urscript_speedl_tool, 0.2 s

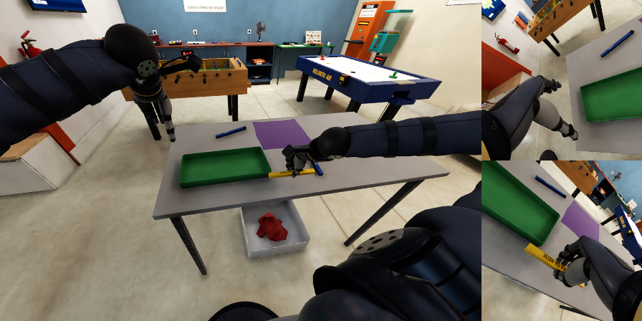R 185 410 405, 0 100 1, -17 -1 99, 14, tips 16 31 124, 21 60 126, 4 60 126, -12 60 121, -28 56 109. L -209 237 411, 0 100 0, 46 0 -89, 96, tips 15 12 123, 21 -106 124, 4 -106 125, -13 -107 122, -28 -104 102. Base. Camera 487, 0 66 75, 100 0 0

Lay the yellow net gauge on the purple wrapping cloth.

speedl(in_tool([0.002, -0.003, -0.045, 0.00, 0.00, 0.00]), a=5) # right
rq_move(255) # right
set_thumb([0.000, 0.000, 0.000]) # right
set_index([0.000, 0.000, 0.000]) # right
set_middle([0.000, 0.000, 0.000]) # right
set_ring([0.000, 0.000, 0.000]) # right
set_little([0.000, 0.000, 0.000]) # right
speedl(in_tool([0.000, 0.000, 0.000, 0.00, 0.00, 0.00]), a=5) # left
rq_move(0) # left
set_thumb([0.000, 0.000, 0.000]) # left
set_index([0.000, 0.000, 0.000]) # left
set_middle([0.000, 0.000, 0.000]) # left
set_ring([0.000, 0.000, 0.000]) # left
set_little([0.000, 0.000, 0.000]) # left
set_base([0.000, 0.000, 0.00])
